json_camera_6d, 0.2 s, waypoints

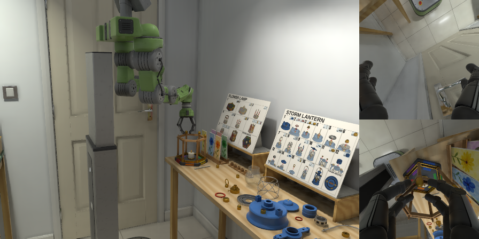R 44 76 1902, 1 100 3, 99 -1 13, 32, tips 18 -23 146, 18 25 146, -18 20 147, -18 -21 147. L -157 -113 2221, -2 98 20, -99 -4 13, 126, tips 18 96 131, 18 -96 133, -18 -97 133, -18 96 132. Base. Camera 1431, 2 -98 -20
{"right": {"position": [0.044, 0.076, 1.902], "rotation": [-0.126, -0.032, 0.991, 0.992, -0.013, 0.126], "gripper": 0.032, "thumb": [0.018, -0.023, 0.146], "index": [0.018, 0.025, 0.146], "middle": [-0.018, 0.020, 0.147], "ring": [-0.018, -0.021, 0.147]}, "left": {"position": [-0.157, -0.113, 2.221], "rotation": [-0.139, 0.195, -0.971, -0.990, -0.044, 0.133], "gripper": 0.126, "thumb": [0.018, 0.096, 0.131], "index": [0.018, -0.096, 0.133], "middle": [-0.018, -0.097, 0.133], "ring": [-0.018, 0.096, 0.132]}, "base": [0.000, 0.000, 0.000]}

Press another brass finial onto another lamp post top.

{"right": {"position": [0.049, 0.052, 1.892], "rotation": [-0.118, -0.029, 0.993, 0.993, -0.011, 0.118], "gripper": 0.030, "thumb": [0.018, -0.023, 0.147], "index": [0.018, 0.024, 0.147], "middle": [-0.018, 0.023, 0.147], "ring": [-0.018, -0.023, 0.147]}, "left": {"position": [-0.157, -0.113, 2.221], "rotation": [-0.139, 0.198, -0.970, -0.990, -0.045, 0.133], "gripper": 0.126, "thumb": [0.018, 0.096, 0.131], "index": [0.018, -0.097, 0.132], "middle": [-0.018, -0.097, 0.132], "ring": [-0.018, 0.097, 0.132]}, "base": [0.000, 0.000, 0.000]}
